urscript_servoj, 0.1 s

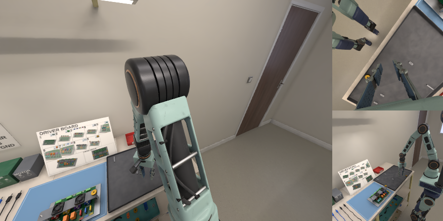R joints -11 20 -6 133 5 26 39, 371 35 104, 0 0 -100, 62 78 0, 39. Torso joints 441. Base. Camera 1 96 742, 78 -38 -51, -44 -90 0
servoj([-0.1978, 0.3516, -0.1088, 2.3296, 0.0915, 0.4620, 0.6866])
rq_move(183)
set_torso([0.441])
set_base([0.000, 0.000, 0.0000])

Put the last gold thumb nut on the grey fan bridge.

servoj([-0.0734, 0.3490, -0.0704, 2.3548, 0.0640, 0.4384, 0.4563])
